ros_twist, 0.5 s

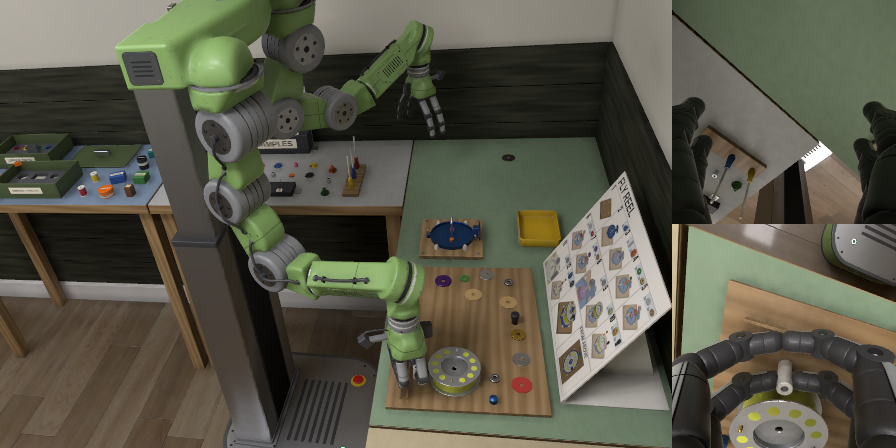R 385 -325 30, 0 -1 -100, -37 93 0, 0, tips 18 -7 130, 18 6 130, -18 12 130, -18 -12 131. L 333 485 179, 0 0 -100, 70 -71 0, 126, tips 18 74 147, 18 -74 147, -18 -74 147, -18 74 147. Base. Camera 538 -1178 1041, -24 78 -58, 97 21 -12

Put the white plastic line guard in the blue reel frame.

right_twist: {linear: {x: 0.046, y: 0.151, z: 0.068}, angular: {x: 0.00, y: 0.00, z: 0.01}}
right_gripper: {position: 0.000}
right_thumb: {thumb_x: 0.000, thumb_y: 0.000, thumb_z: 0.000}
right_index: {index_x: 0.000, index_y: 0.000, index_z: 0.000}
right_middle: {middle_x: 0.000, middle_y: 0.000, middle_z: 0.000}
right_ring: {ring_x: 0.000, ring_y: 0.000, ring_z: 0.000}
left_twist: {linear: {x: 0.000, y: 0.000, z: 0.000}, angular: {x: 0.00, y: 0.00, z: 0.00}}
left_gripper: {position: 0.126}
left_thumb: {thumb_x: 0.000, thumb_y: 0.000, thumb_z: 0.000}
left_index: {index_x: 0.000, index_y: 0.000, index_z: 0.000}
left_middle: {middle_x: 0.000, middle_y: 0.000, middle_z: 0.000}
left_ring: {ring_x: 0.000, ring_y: 0.000, ring_z: 0.000}
cmd_vel: {linear: {x: 0.000, y: 0.000}, angular: {z: 0.000}}
